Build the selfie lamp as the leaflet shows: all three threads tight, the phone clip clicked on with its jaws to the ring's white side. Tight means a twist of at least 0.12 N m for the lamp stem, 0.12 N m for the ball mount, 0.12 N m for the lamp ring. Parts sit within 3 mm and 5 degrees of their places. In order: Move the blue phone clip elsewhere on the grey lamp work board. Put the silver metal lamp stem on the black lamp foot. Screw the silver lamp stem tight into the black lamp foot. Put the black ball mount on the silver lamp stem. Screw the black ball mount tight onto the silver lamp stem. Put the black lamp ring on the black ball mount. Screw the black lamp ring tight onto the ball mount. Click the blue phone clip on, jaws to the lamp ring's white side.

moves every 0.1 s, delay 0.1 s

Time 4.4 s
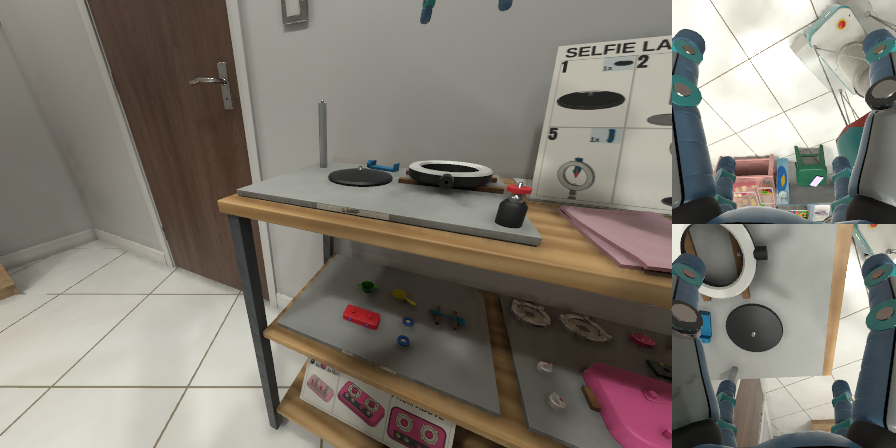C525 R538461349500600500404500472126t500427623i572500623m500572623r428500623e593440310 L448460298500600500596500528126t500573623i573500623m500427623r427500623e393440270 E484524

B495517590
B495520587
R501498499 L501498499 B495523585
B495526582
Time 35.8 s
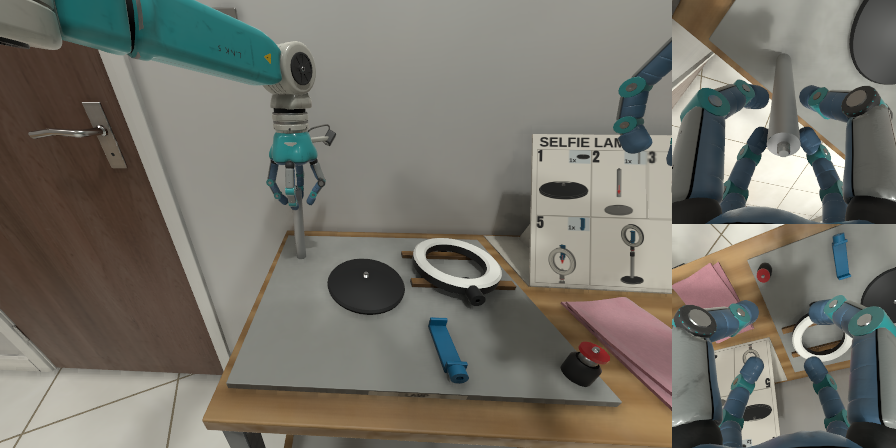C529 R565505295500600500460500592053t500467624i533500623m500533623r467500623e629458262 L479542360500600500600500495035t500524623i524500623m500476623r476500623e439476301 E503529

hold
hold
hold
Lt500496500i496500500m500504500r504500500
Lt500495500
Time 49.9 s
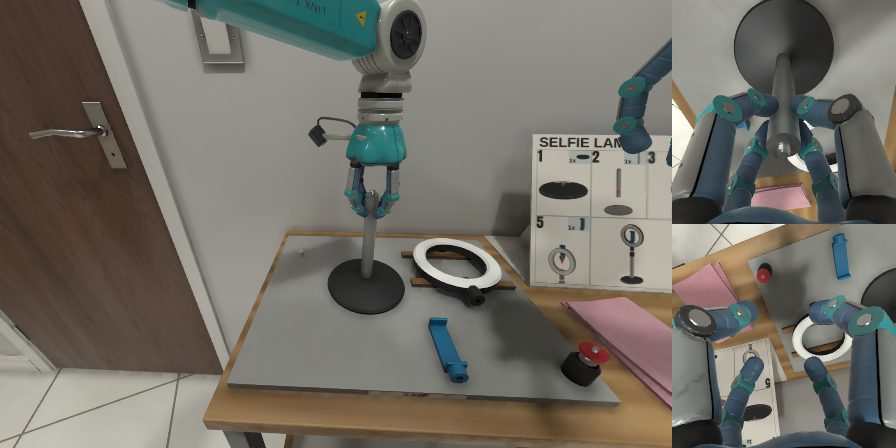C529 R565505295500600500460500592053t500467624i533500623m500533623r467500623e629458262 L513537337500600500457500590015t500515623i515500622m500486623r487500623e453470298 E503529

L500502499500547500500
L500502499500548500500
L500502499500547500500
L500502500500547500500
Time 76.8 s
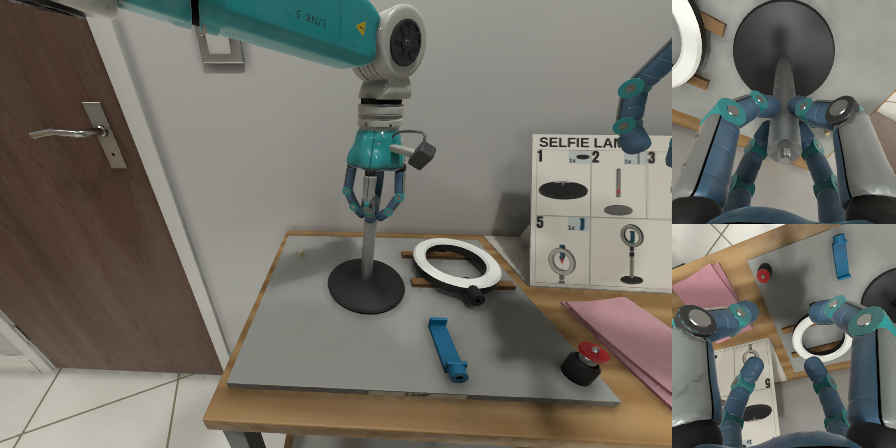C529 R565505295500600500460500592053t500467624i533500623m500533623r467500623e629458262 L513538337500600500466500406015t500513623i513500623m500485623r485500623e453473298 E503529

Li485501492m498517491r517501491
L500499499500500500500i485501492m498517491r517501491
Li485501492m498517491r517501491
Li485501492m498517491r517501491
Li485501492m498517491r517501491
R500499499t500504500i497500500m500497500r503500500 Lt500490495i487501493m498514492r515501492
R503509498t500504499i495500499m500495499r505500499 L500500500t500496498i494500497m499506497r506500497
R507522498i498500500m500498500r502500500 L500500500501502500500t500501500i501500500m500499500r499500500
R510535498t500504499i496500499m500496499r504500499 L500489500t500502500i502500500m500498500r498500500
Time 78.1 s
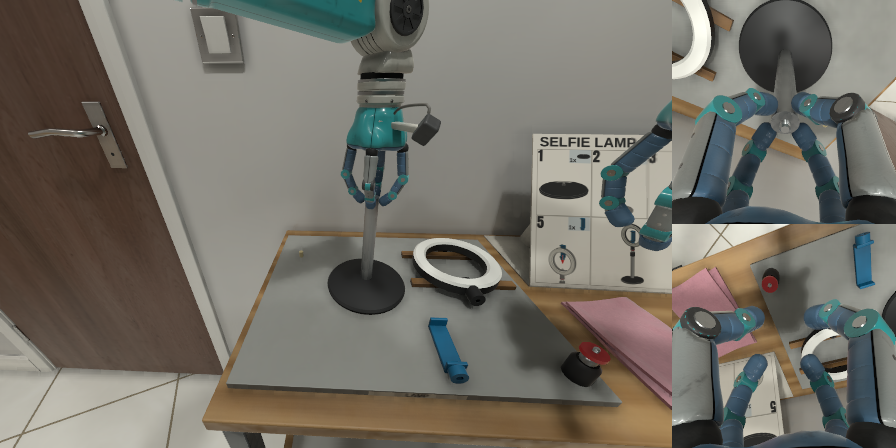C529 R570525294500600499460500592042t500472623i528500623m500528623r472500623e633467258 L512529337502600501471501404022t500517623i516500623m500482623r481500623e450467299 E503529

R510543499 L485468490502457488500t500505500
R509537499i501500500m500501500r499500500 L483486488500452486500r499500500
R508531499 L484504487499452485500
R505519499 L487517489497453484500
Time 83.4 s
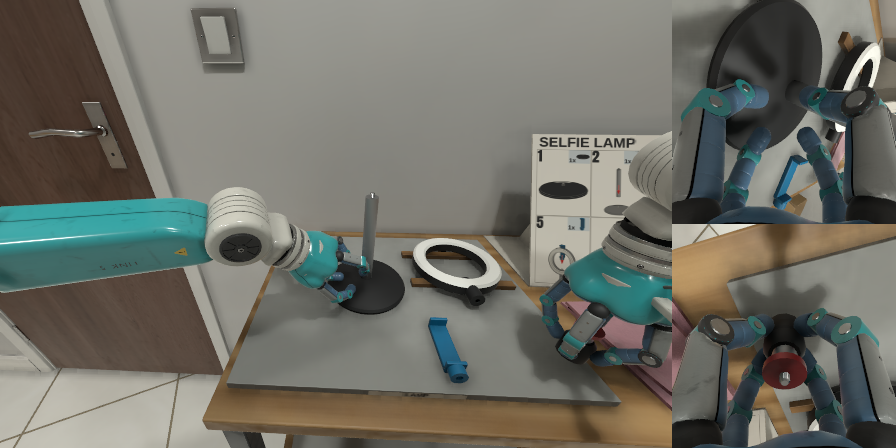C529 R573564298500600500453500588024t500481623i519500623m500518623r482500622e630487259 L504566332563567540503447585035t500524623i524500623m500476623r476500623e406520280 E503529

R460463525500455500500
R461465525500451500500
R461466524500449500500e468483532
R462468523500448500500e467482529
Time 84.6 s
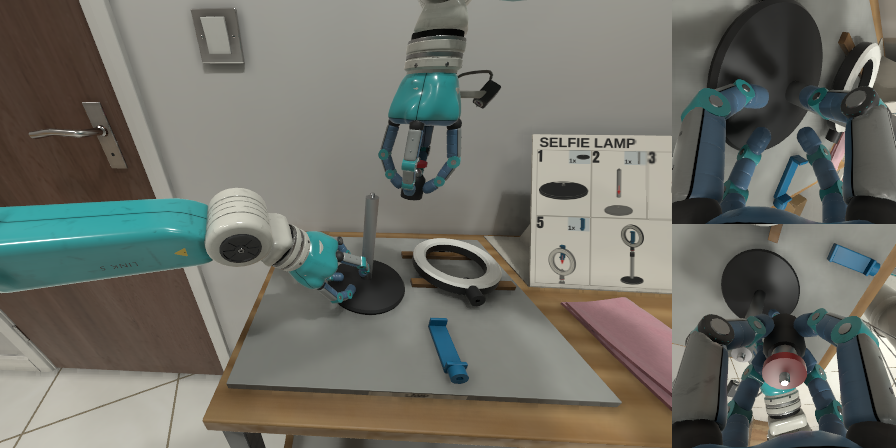C529 R525523330500600500452500412024t500481623i519500623m500518623r482500622e587469292 L504566332563567540503447585035t500524623i524500623m500476623r476500623e406520280 E503529

R472476518501476500500
R481484511501485500500
R492492504
hold
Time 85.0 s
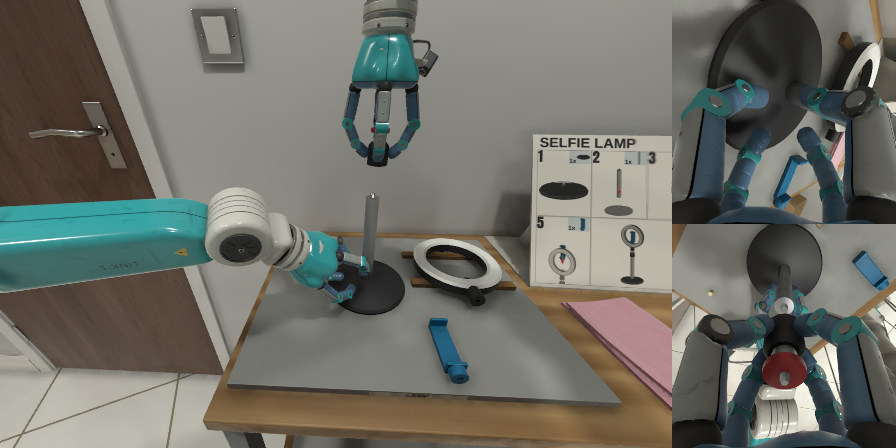C529 R513514338500600500489500401024t500481623i519500623m500518623r482500622e572464295 L504566332563567540503447585035t500524623i524500623m500476623r476500623e406520280 E503529

R501499499500500500500m501482491
Rm501482491
Rm501482491
Rm501482491 L501500501t500498499i497500499m500503499r503500499
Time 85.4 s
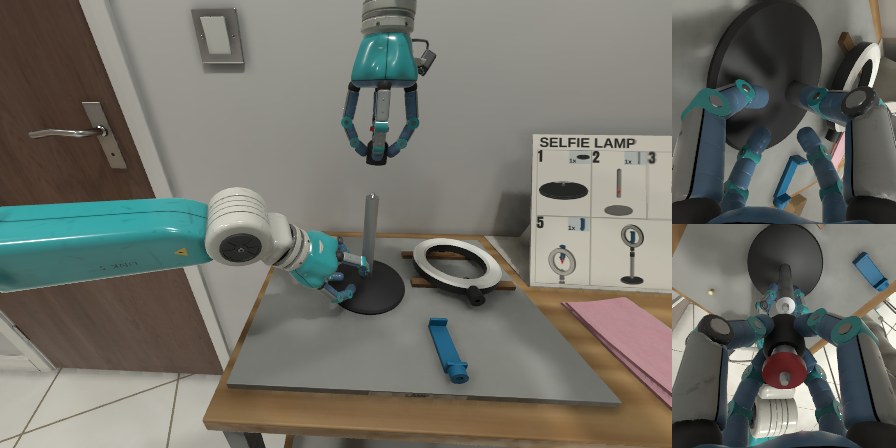C529 R513514338500600500489500401024t500481623i519500623m500518623r482500622e571464295 L504566332563567540503447585035t500524623i524500623m500476623r476500623e406520280 E503529

Rm501482491 L502503503t500494498i491500497m500508497r508500497
Rm502482491 L502504503t500498499i497500499m500502499r502500499
Rm502482491 L501502501t500495499i493500498m500506498r507500498
Rm502482491r514500493 L500501499t500501501i501500501m500499501r499500501
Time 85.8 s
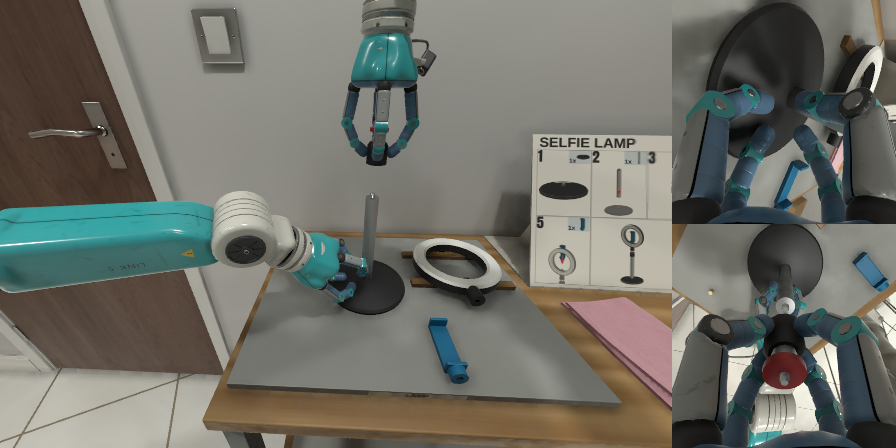C529 R513514338500600500489500401024t500481623i519500623m500518623r482500622e571464295 L505567333563567540503447585027t500521622i519500622m500480621r480500621e407520280 E503529

Rm502482491 L499503498t500497499i495500498m500505499r505500499
Rm502482491 L498505498t500501501i500500501m500499501r499500501
Rm502482491 L498504498t500496499i495500498m500505498r505500498
Rm502482491 L497505498t500502501i504500502m500496502r496500502
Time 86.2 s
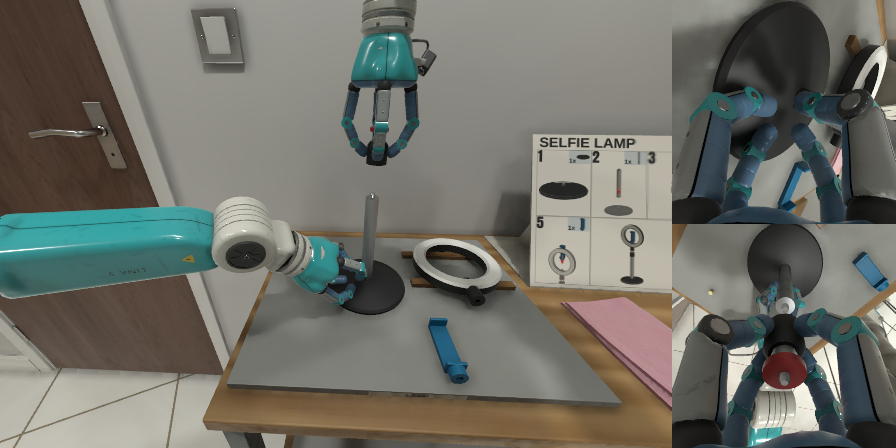C529 R513514338500600500489500401024t500481623i519500623m500518623r482500622e571464295 L505569333563567540503447585022t500519622i516500621m500483621r483500621e407521280 E503529

Rm502482491 L497505499t500502501i506500502m500494503
Rm502482491 L498505499i509500503m500492504
Rm502482491 Li510500504m500490505
R500498500i482500491m502482491 Li511500504m500489505
Rm502482491 Li512500504m500488505
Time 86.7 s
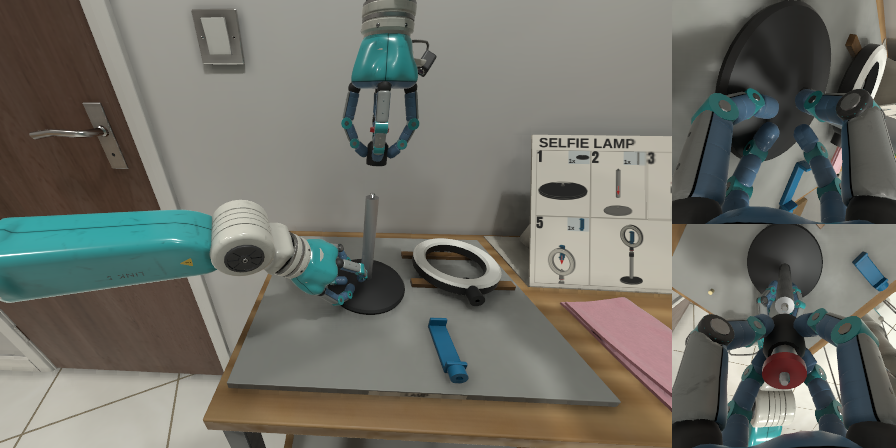C529 R513514338500600500489500401024t500481623i519500623m500518623r482500622e571464295 L504569333564566540502447584022t500520623i515500621m500485621r479500623e407521279 E503529

Rm502482491 Li513500505m500486505
R500505499m502482491 Li514500505m500485505
R499518496m502482491e501507501 L498506499i516500505m500484506
R499525496m502482491 Li517500505m500483506
R500522498m502482491 Li518500505m500481506
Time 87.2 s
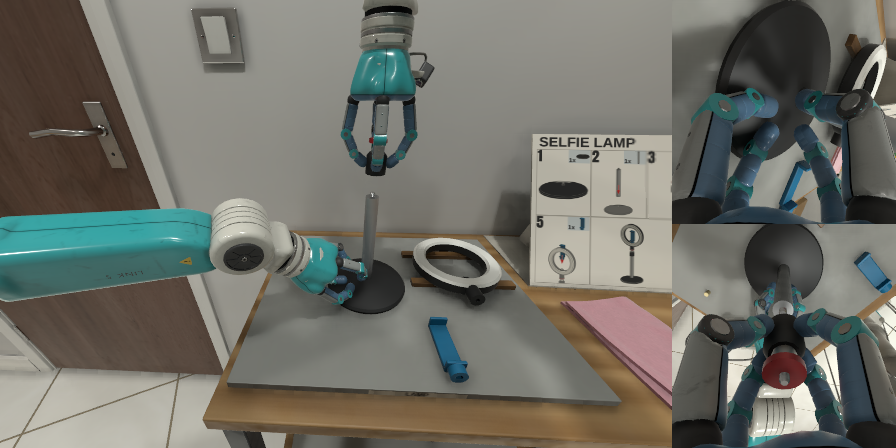C529 R513517337500600500489500401024t500481623i519500623m500518623r482500622e572465295 L504569333564566540502446584022t500521623i515500621m500485621r479500623e407521279 E503529

R500514500m502482491 Li519500505m500480506
Rm502482491 L498507499i519500505m500479505
Rm502482491 Li520500506m500478506
Rm502482491 L498507499i521500506m500477506
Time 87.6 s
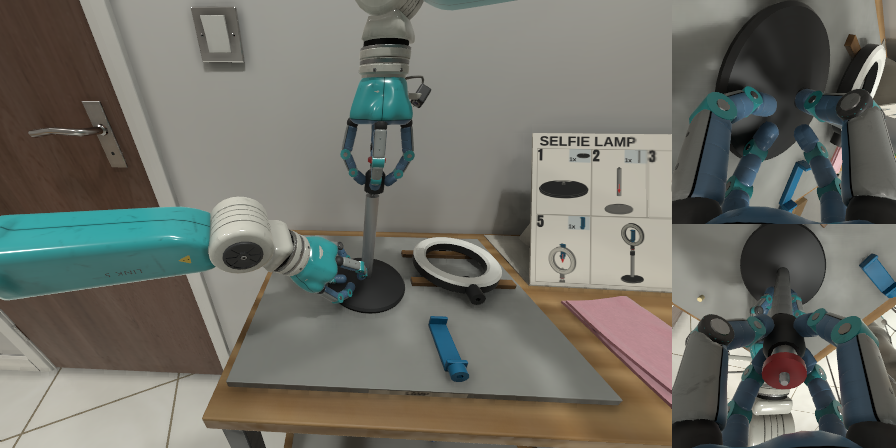C529 R513524337500600500489500401024t500481623i519500623m500518623r482500622e572469295 L504568333564566540502446584023t500521623i517500622m500484622r479500623e406521280 E503529

Rm502482491 Lm500476506
R500499500m503482491 L498507499i522500505m500476505
R499500501m503482491 Li522500505m500475505
R499500502m503482492 L498507499i523500505m500475505
R500501501m503482492 Li522500505m500475505
R500501501500501500500m503482492r514500494 L499507499i522500505m500475505
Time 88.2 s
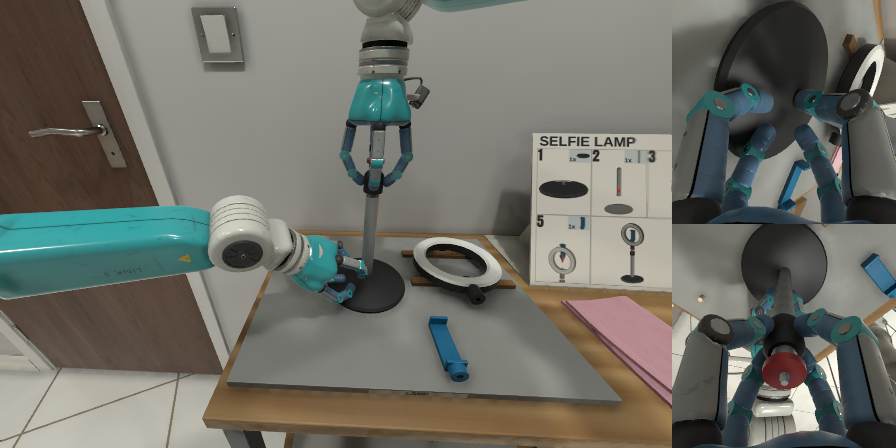C529 R512524337500600500489500401024t500481623i519500623m500518623r482500622e572469295 L504568333564566540502446584026t500521623i520500622m500481622r479500623e406521280 E503529

R500502500500503500500m503482491
R500501500500507500500m503482491
R500501500499510500500m503482491 Lm500475504
R500501500499516500500m503482491 L499507500
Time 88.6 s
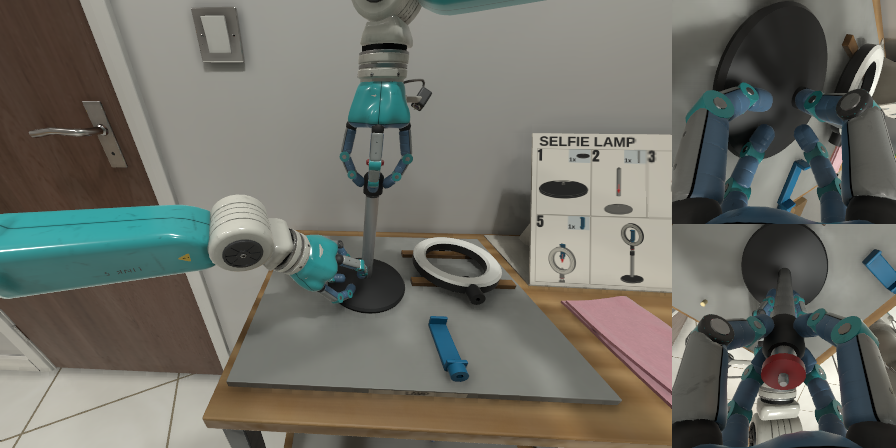C529 R512525337500600501482501402024t500481623i519500623m500518623r482500623e571469295 L504567333564566540502446584027t500521623i521500623m500480623r479500623e406521280 E503529

R500500500500522500500m503482491 Li521500505
R500500500500530500500m503482491
R500500500500539500500m503482491
R500500501500545500500m503482491 L499507499m500477504
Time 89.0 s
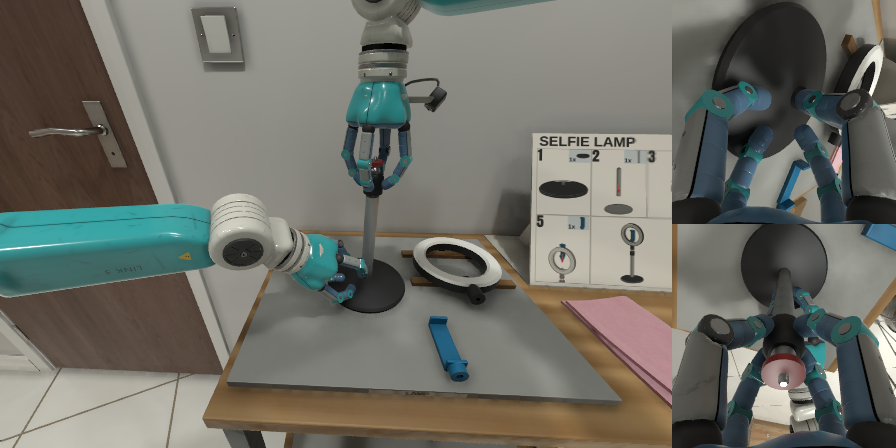C529 R512525337500600500448500415024t500481623i519500623m500518624r482500623e571470295 L504567333564566540502446584029t500521623i522500623m500478623r479500623e406520280 E503529

R500500501499548500500m503482491 Li519500504
R500500500499548501500m503482491 Lm500479504
R501500500500548500500m503482491 Li518500504
R501500501500548500500m503482491 L499507500m500480505
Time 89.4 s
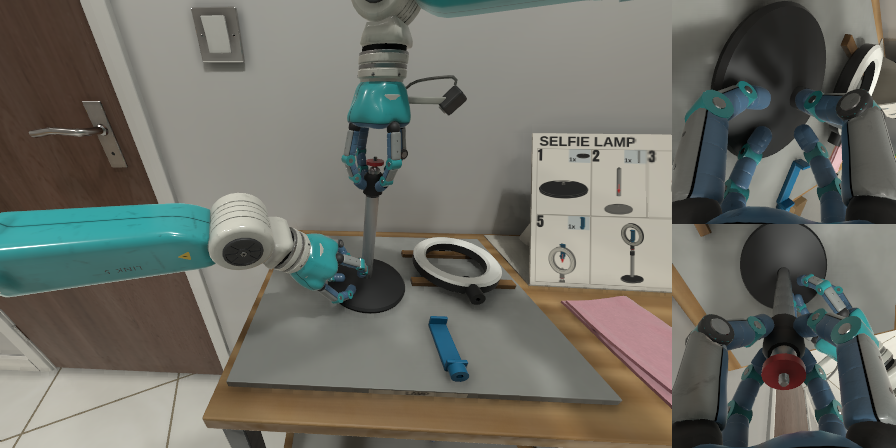C529 R512525337499600500405499468024t500481623i519500623m500518624r482500623e571471295 L504567333564566540502446584030t500521623i522500624m500477623r479500623e406520280 E503529

R500500501500547500500m503482491 Li517500504
R501500500500548500500m503482491 Lm500481505
R501500500500547500500m503482491 Li516500503m500482504
R501500501499547500500m503482491 Li515500503
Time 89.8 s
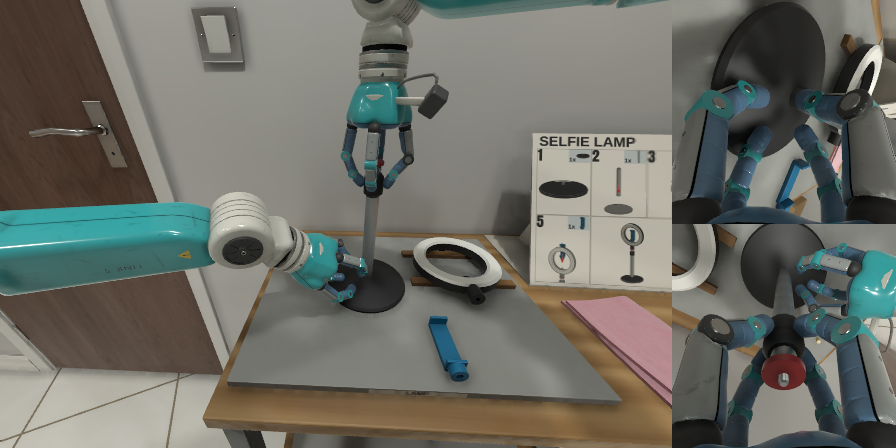C529 R513525338500600500407500536024t500481623i519500623m500518624r482500623e571472295 L504567333564566540502446584031t500521623i523500624m500477624r479500623e406520280 E503529

R501499500499547500500m503482491 L500507500i514500503m500483504
R501500500500547500500m503482491
R501500500500547500500m503482491 Li513500503m500484504
R501500500500547500500m503482491 Lm500485504
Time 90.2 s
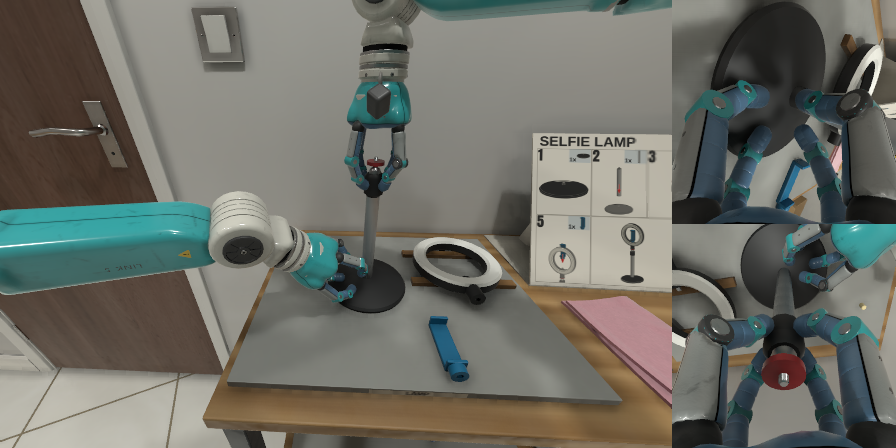C529 R513525338500600500452500588024t500481623i519500623m500518624r482500623e571473295 L504567333564566540502447584031t500521623i523500624m500477624r479500623e406520280 E503529

R501500500500547500500m503482491 Li512500502
R501500499500547500500m503482491 Li511500502m500486503
R501500499500547500500m503482491
R501499499500547501500m503482491 Li510500502m500487503
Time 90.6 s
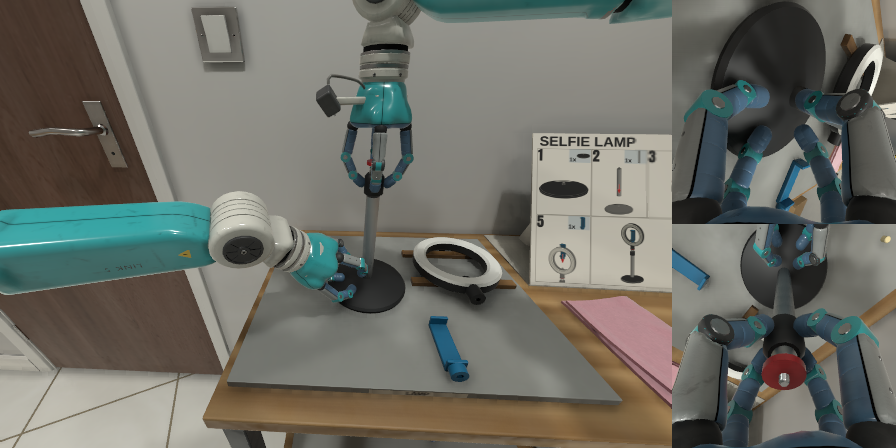C529 R513525337500600500519500598024t500481623i519500623m500518624r482500623e571475295 L504567333564566540503447584031t500521623i524500624m500477624r479500623e406520280 E503529

R501500499500547501500m503482491 Li509500502
R501500499499547500500m503482491 Lm500488503
R500500499499547500500m503482491r514500493 Li508500502
R500500499500547500500m503482491 Li507500502m500489503
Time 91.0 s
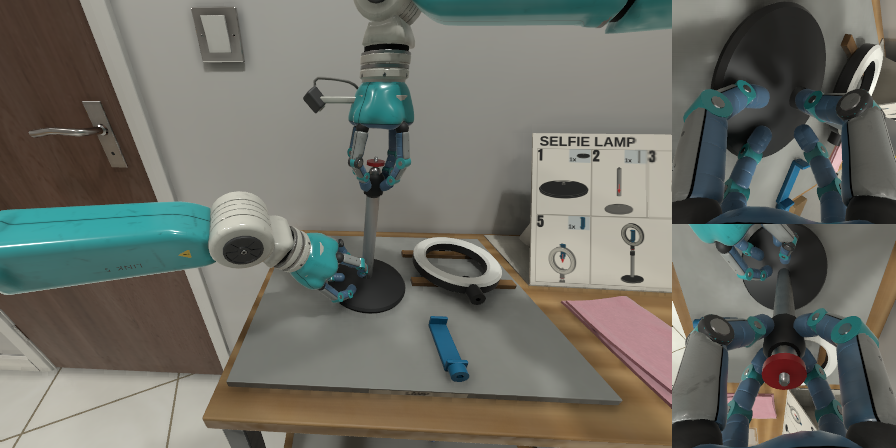C529 R513525337500600500578500563024t500481623i519500623m500518624r482500623e571477295 L504567333564566540503447585031t500521623i524500624m500477624r479500623e406520280 E503529

R500499499500547500500m503482491
R500499499499547500500m503482491 Li506500501m500490503
R500500499499547500500m503482491 Lm500491503
R500500499500539500500m503482491 Li505500501
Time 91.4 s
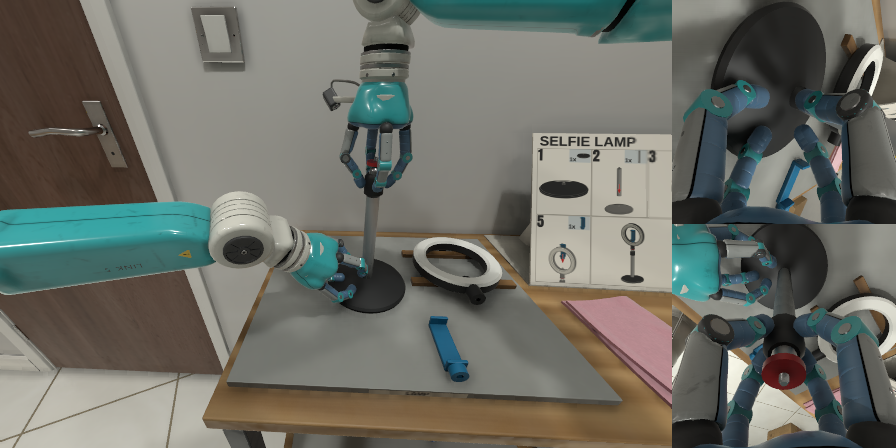C529 R513525337500600500600500498024t500481623i519500623m500518624r482500623e571479294 L504567333564566540503447585031t500521623i524500624m500477624r479500623e406520280 E503529

R500500499500520500500m503482491 Li504500501m500492503
R500500499500506500500m503482491
Rm503482491 Li503500501m500492503
Rm503482491 Li502500501m500493503
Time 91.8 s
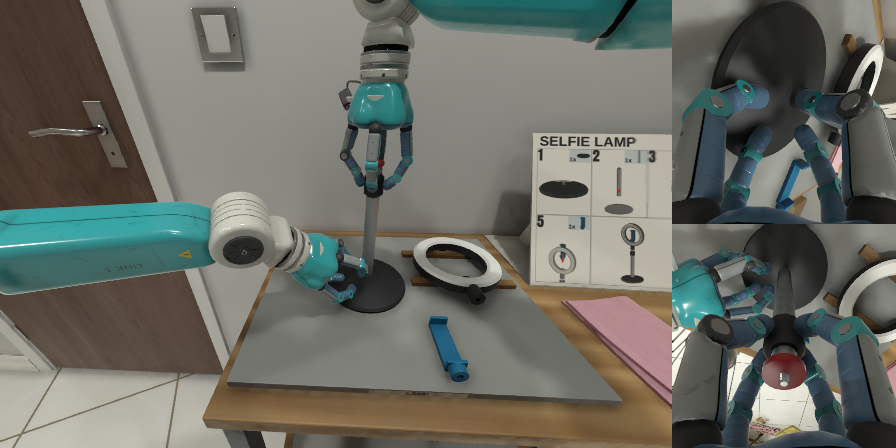C529 R513525337500600501596500471024t500481623i519500623m500518623r482500623e571480294 L504567333564566540503447585030t500521623i524500624m500477624r479500623e406520280 E503529

R500499500t500507497i490500496m502490496r508500497
R500499500500498500500t500501500i499500500m500499500r501500500 Li501500501m500494503
R500499499500486500500t500499500i501500500m500501500r499500500
R500500499500463500500t500498500i502500500m500502500r497500500 Li500500501
R500500500500446500500t500497499i503500499m500503499r496500499 Lm500494502
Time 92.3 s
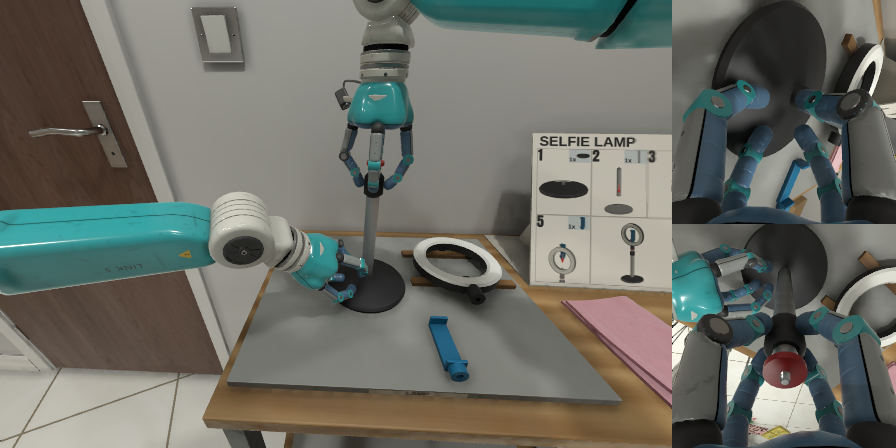C529 R513525337500600501599500485027t500479624i521500624m500520624r481500623e571480294 L504567333564566540503447585030t500521623i523500624m500478624r479500623e406520280 E503529

R500499501500440500500t500493499i506500499m500508499r493500500 Li499500501m500495502
R500498501500440500500t500495499i506500499r494500500
R500498501500440500500t500497500i504500500m500505500r495500501e501492501 Li498500500
R501498501500439500500i501500500 Lm500496502
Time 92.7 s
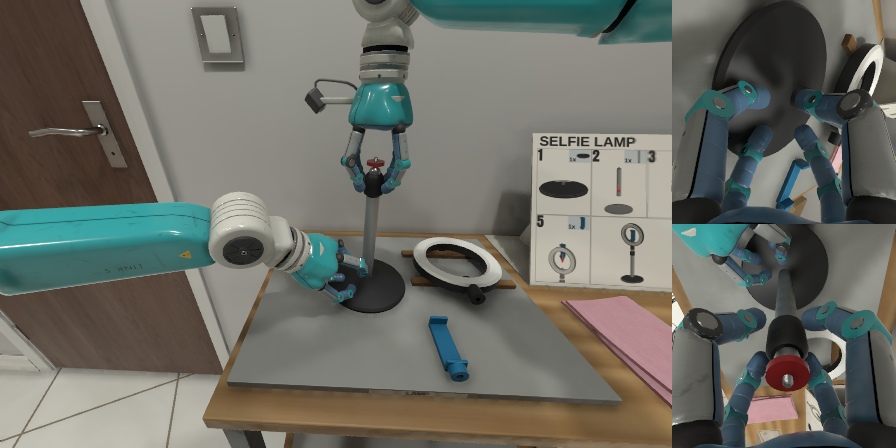C529 R513525337499600500574500567040t500473623i527500623m500526623r475500623e571479294 L504567333563566540502447585030t500521623i523500624m500478624r479500623e406520280 E503529

R501499501500440500500 L499506500i498500500
R500499500500440500500r499500500 Lm500496502
R500499500500440500500 Li499500500
R500498500500439500500 L499506501m500495502
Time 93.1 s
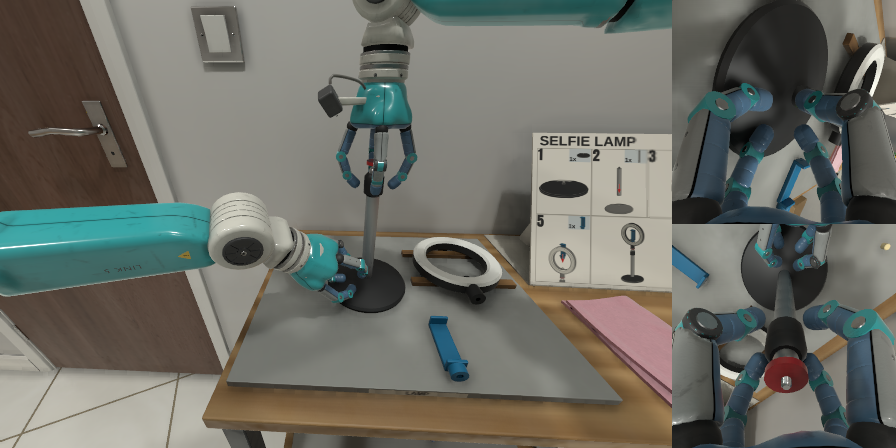C529 R513525337499600500506500600041t500473623i527500623m500527623r473500623e571477295 L504567332564566540502447585028t500521623i521500624m500479624r479500623e406520280 E503529

R500499501500439500500e501493500
R500499500500439500500 L499506501m500495502
R501499500501440500500 Li501500500
R500499500500440500500 L498507501
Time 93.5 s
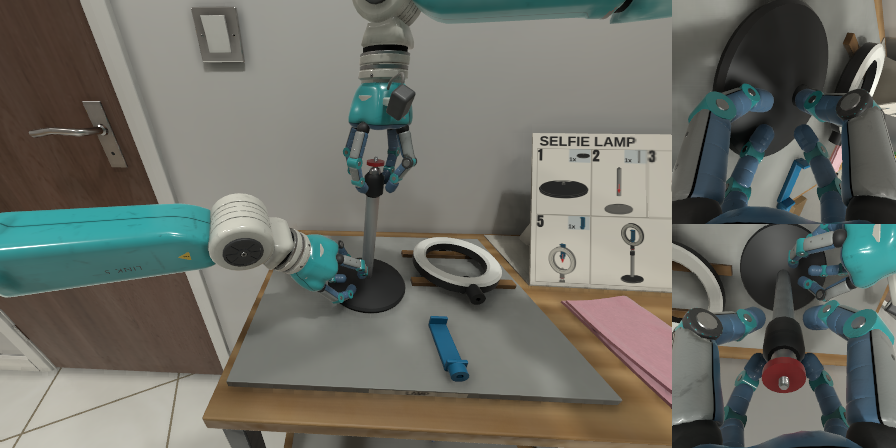C529 R513525337499600500419500558041t500473623i527500623m500527623r473500623e571475295 L504567332564566540502447585028t500521623i520500623m500480623r479500623e406520280 E503529

R500499500500440500500
R499498500500440500500 Lm500494502
R500498500500439500500 Li502500500
R500498501501439500500e500493501 Li503500501
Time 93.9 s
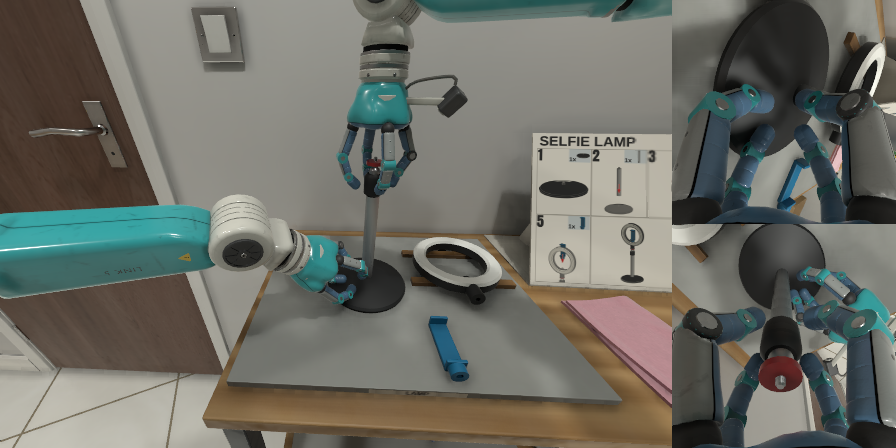C529 R513525337499600500401499485041t500473623i527500623m500527623r473500623e572475295 L504568332564566540502447585027t500521623i519500623m500480623r479500623e406521280 E503529

R500499501501440500500 Li503500501m500493503
R500499500500441500500
R501499500500440500500 L498507501i504500501
R500499500500439500500 Lm500492503
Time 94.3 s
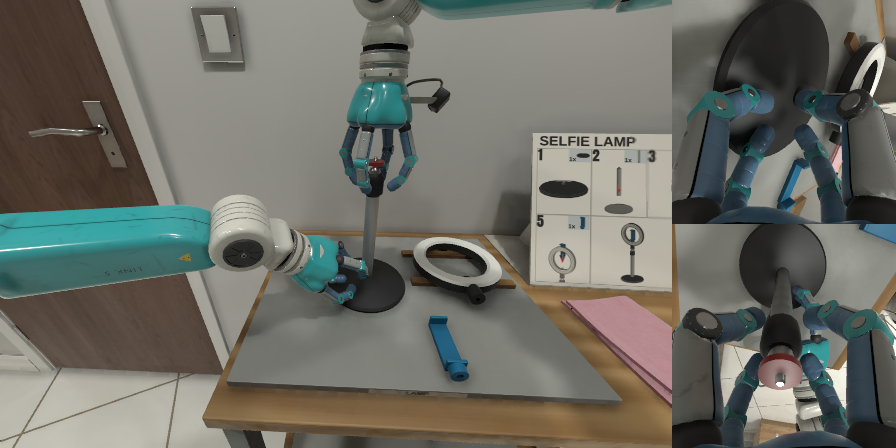C529 R513525337500600500459500409041t500473623i527500623m500527623r473500623e572473295 L505568332564566540502447585027t500521623i519500622m500480622r479500623e406521280 E503529

R501499500501439500500 Li504500502
R501499500501440500500 Li505500502m500491504
R501499501500440500500e501495500
R500499501500451500500
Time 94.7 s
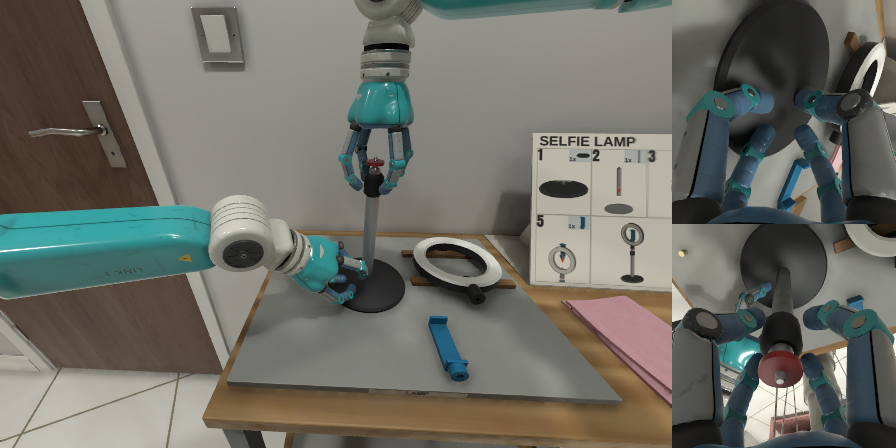C529 R513525337500600500546500411041t500473623i527500623m500527623r473500623e572473295 L505568332564566540502447585027t500521623i519500622m500481622r479500623e406521280 E503529

R500498501500474500500 Li506500503m500490504
hold
hold
Li507500503
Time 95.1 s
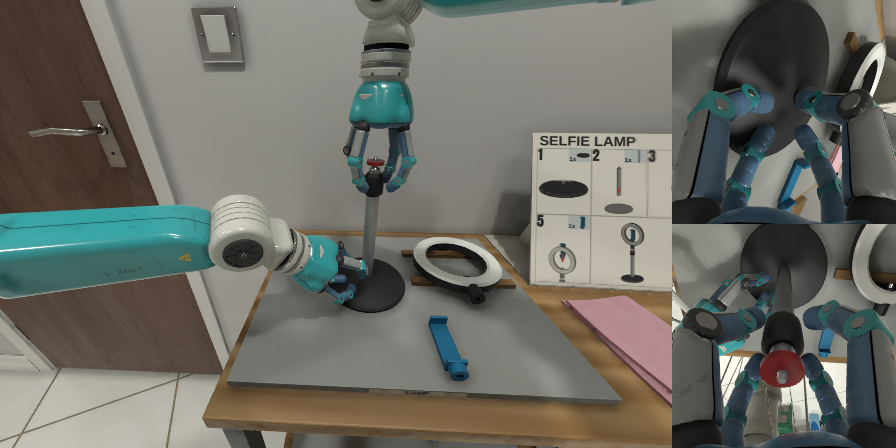C529 R513525337500600500573500432041t500473623i527500623m500527623r473500623e572472295 L505567332564566540502447585027t500521623i519500622m500481623r479500623e406521280 E503529

Lm500489504
R500500501
Li508500503
Lm500488504
Li509500503
hold
Lm500487504
Rt500505500i496500500m500495500r505500500 Li510500504
R500500501500502500500 Lm500487505
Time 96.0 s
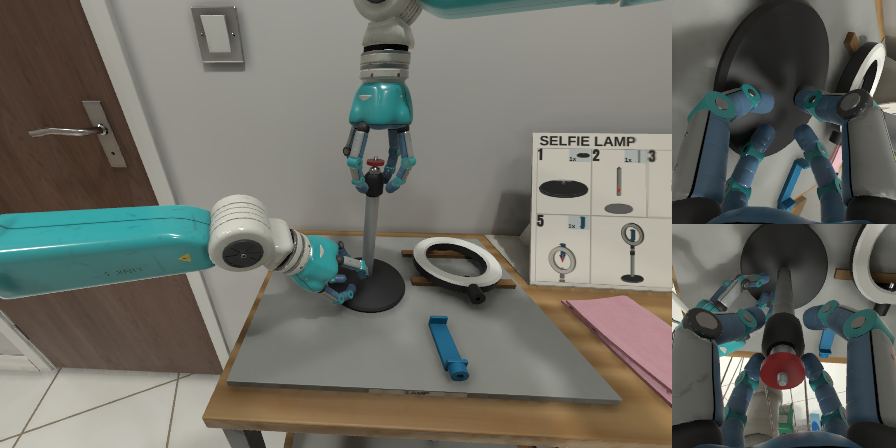C529 R513525337500600500573500431041t500473623i527500623m500527623r473500623e572472295 L505567332564566540502447585027t500521623i519500622m500481623r479500623e406521280 E503529

R500500501500505500500t500505500i496500500m500495500r505500500
R499499501500509500500t500505500i496500500m500495500r505500500 Li511500504m500486505
R499498501500521500500t500505500i496500500m500495500r505500500 L498507502
R500499501500540500500t500499500i496500500m500495500r505500500
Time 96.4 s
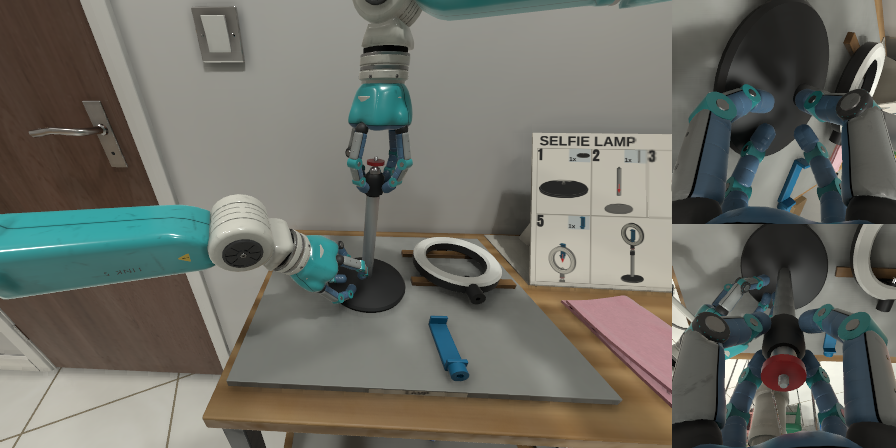C529 R513525337500600500569500428031t500478623i524500623m500523623r477500623e572472295 L505567332564566540502447585027t500521623i519500623m500481623r479500623e406521280 E503529

R501499500500554500500i496500501m500494500r506500500 Li512500503m500485504
R500499500500559500500t500503499i498500499m500497499r503500499
R500499501499561500500t500510497i492500497m500493497r509500496e499499500
R501499501499561500500t500512495i489500494m500490494r513500493 Li513500503m500484504
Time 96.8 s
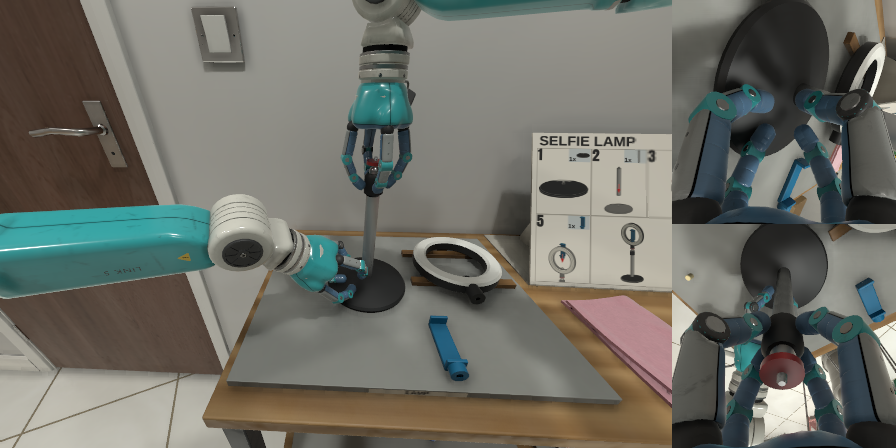C529 R513525337500600501503501400027t500478623i521500624m500518624r481500624e572473295 L504567332564566540502447585027t500521623i519500623m500481623r479500623e406521280 E503529

R501499500500561500500t500510496
R501499499500561500500t500510495i490499495m500489494
R501498499499561500500t500511495i489499495m500487494r514499493 Li513500504m500484504
R501498499499561500500t500512495i487499494m500486493r516499492
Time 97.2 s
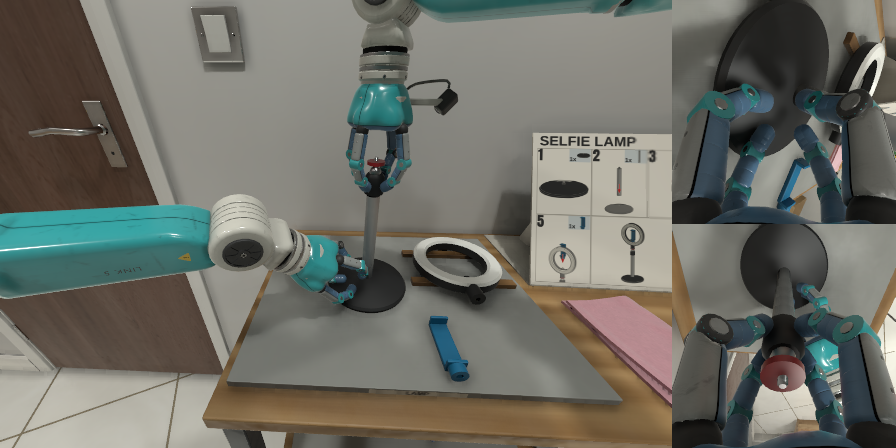C529 R513525337500600500424500435024t500480623i519500622m500518623r481500623e572474295 L505567332564566540502447585027t500521623i520500623m500480623r479500623e406521280 E503529

R501498499500561500500t500513494i487499493m500485492r517499491e501500500 Li513500504m500484504
R501499499500561500500i487499494m500485493r517499492
R500499499499560500500t500512495i487499494r517499492 Li514500504m500483504
R500499499499560500500i487499494r517499491 L497507501
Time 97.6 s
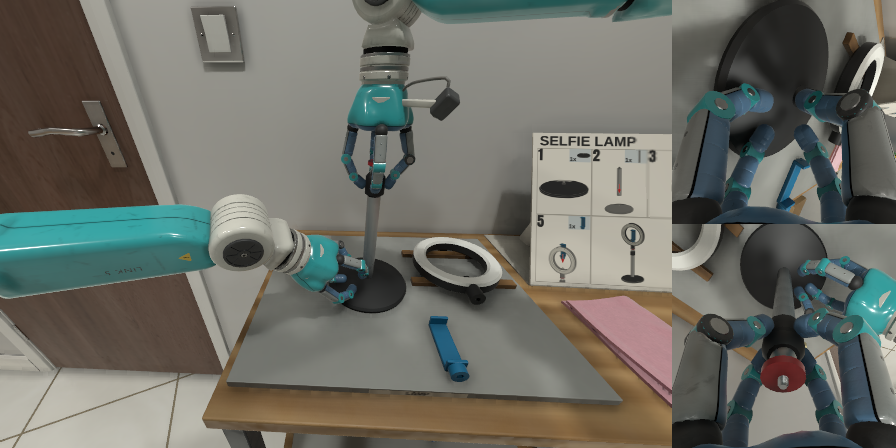C529 R513525337500600501402500520024t500481623i519500622m500518623r482500623e572475295 L505567332564566540502447585027t500521623i520500623m500480623r479500623e406521280 E503529

R500499499499560500500i487499494r517499491e499502500
R499499499500561501500i487499494r517499492
R499498498500561501500i487499494m499485493r517499492
R499499498500561500500i487498494m499485493r517498492
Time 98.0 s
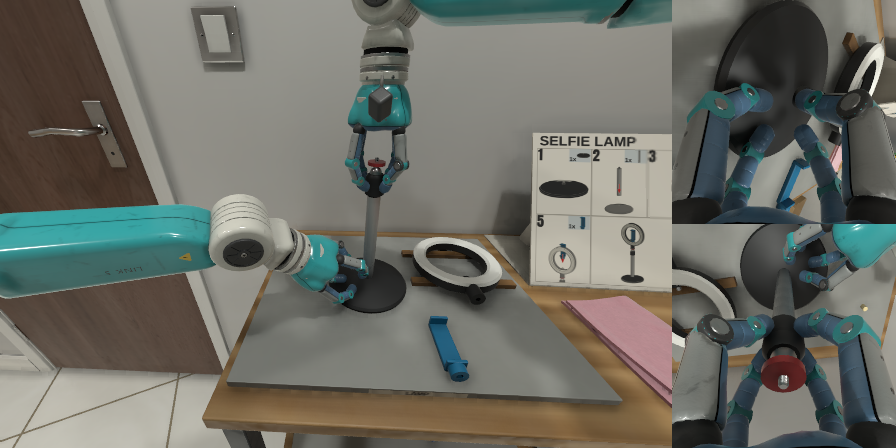C529 R513526338500600500453500588024t500481623i519500622m500518623r482500623e571476295 L505567332564566540502447585028t500521623i520500623m500480623r479500623e406521280 E503529

R498499499499560500500i487498494m499485493r517498492e499502499 Li514500503
R498498499500560501500i487498494m499485493r517498492
R498498499500560501500i487498494m499485493r517498492 L498507500i514500503
R498499499500560500500i486498493m499485492r517498491 L498507500
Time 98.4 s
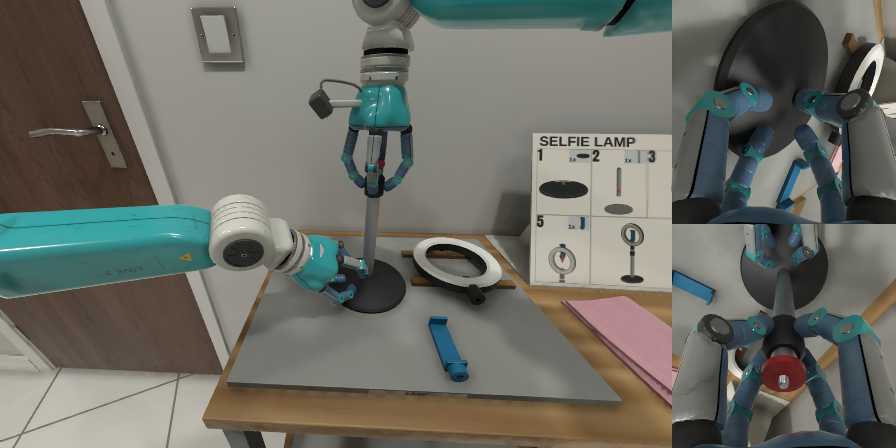C529 R513526337500600500541500591024t500481623i519500622m500518623r482500623e571478294 L505567333564566540502447585028t500521623i521500623m500479623r479500623e406521280 E503529

R498499499500561500500i486498493m499485492r517498491
R498498499500561500500i486498494m499485493r517498492e498503500
R498498500500557501500i486498494m499485493r516498492
R498498500500552501500i486498494m499485493r516498492 Li513500504
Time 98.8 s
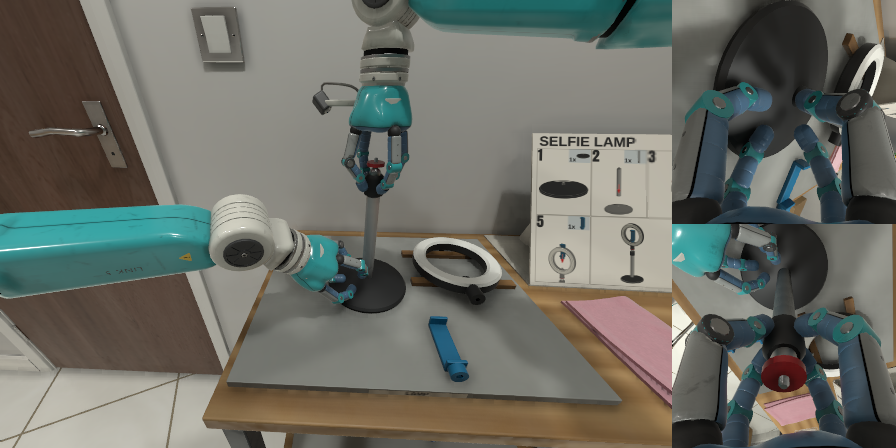C529 R513526337500600500597500526024t500481623i519500622m500518623r482500623e570480294 L505567333564566540502447584028t500521623i521500623m500479623r479500623e406521280 E503529

R498498499500539500500t500512494i486498493m499485492r516498491
R498498500500519500500i486498493m499485492r516498491 L498506500
R498498500i486498493m499485492r516498491
Ri486498494m499485493r516498492 Lm500484505
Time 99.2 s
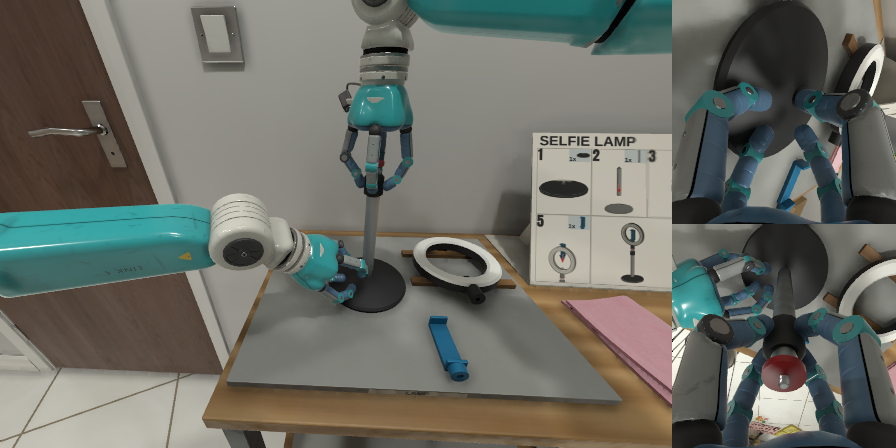C529 R513526337500600500596500470024t500481623i519500622m500518623r482500623e570481294 L504567333564566540502447584028t500521623i521500623m500479623r479500623e406521280 E503529

Ri486498494m499485493r516498492
Rt500507498i492499497m499492497r509499496
R499498500500498500500t500501500i499500500m500499500r501500500
R499498500500486500500t500499500i501500500m500501500r499500500
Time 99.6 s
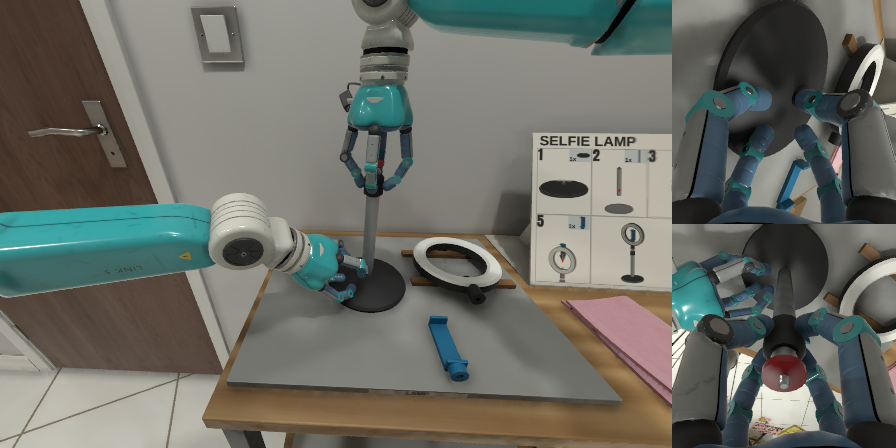C529 R513526337500600500595500470025t500480623i520500623m500518623r482500623e570481294 L504567333564566540502447584028t500521623i521500623m500479624r479500623e406520280 E503529

R498498500500463500500t500498500i502500500m500502500r498500500e500493501
R499498500500446500500t500496499i503500499m500503499r497500499
R500498499500440500500t500494499i505500499m500506499r493500499 Lm500484504
R500498499500440500500t500495500i505500500m500506499r493500500 Li512500503
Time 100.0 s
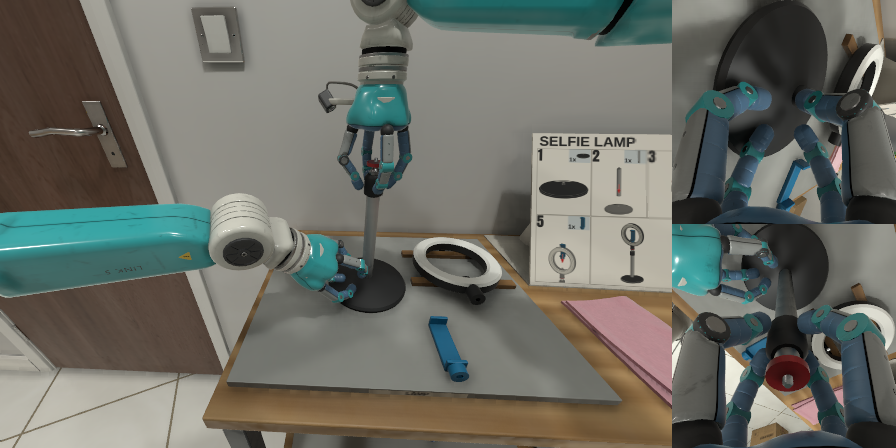C529 R513525337500600500599500516030t500478623i522500623m500522623r480500623e570479294 L504567333564566540502446584028t500521623i522500624m500479624r479500623e406521280 E503529

R501498500500440500500m500505500 Li511500503m500484503
R501499501500440500500
R501499501500440500500m500501500e501494501
R500499500500440500500
